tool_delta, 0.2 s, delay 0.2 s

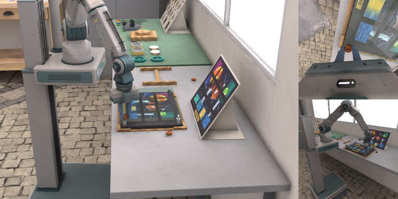R -100 761 1514, 0 100 -1, 90 0 44, 23. Base. Camera 822, 0 41 91, 100 0 0

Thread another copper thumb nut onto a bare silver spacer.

R501499502500501594492 B500500500
